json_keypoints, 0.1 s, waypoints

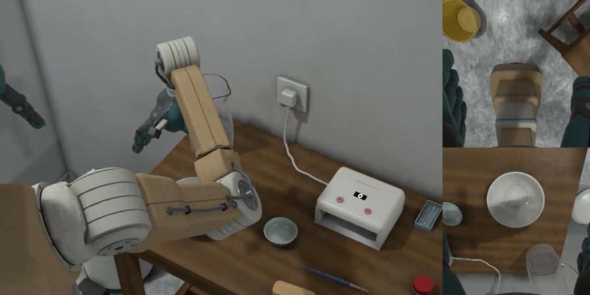R 519 -418 230, 0 0 -100, 71 71 0, 156, tips 0 -112 171, 43 108 174, 14 108 174, -14 108 174, -43 108 174. L 621 -9 314, 0 0 -100, 0 -100 0, 156, tips 0 97 180, 43 -93 183, 14 -93 183, -14 -93 183, -43 -93 183. Camera -649 -286 1388, 70 -13 -70, -22 -98 -4
{"right": {"points": [518.8, -418.9, 350.2, 456.5, -480.9, 230.0, 581.1, -356.0, 230.4], "thumb": [0.0, -111.9, 170.6], "index": [42.7, 108.4, 174.0], "middle": [14.2, 108.4, 174.0], "ring": [-14.2, 108.4, 174.0], "little": [-42.7, 108.4, 174.0]}, "left": {"points": [621.2, -9.2, 434.5, 621.0, -97.2, 314.3, 620.8, 79.2, 314.6], "thumb": [0.0, 96.6, 180.2], "index": [42.7, -93.4, 183.4], "middle": [14.2, -93.4, 183.4], "ring": [-14.2, -93.4, 183.4], "little": [-42.7, -93.4, 183.4]}}

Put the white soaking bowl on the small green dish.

{"right": {"points": [519.0, -418.3, 329.4, 456.8, -480.4, 209.1, 581.3, -355.5, 209.6], "thumb": [0.0, -111.7, 170.7], "index": [42.7, 107.7, 173.6], "middle": [14.2, 107.7, 173.6], "ring": [-14.2, 107.7, 173.6], "little": [-42.7, 107.7, 173.6]}, "left": {"points": [621.2, -9.5, 414.6, 621.1, -97.6, 294.6, 620.9, 78.8, 294.7]}}
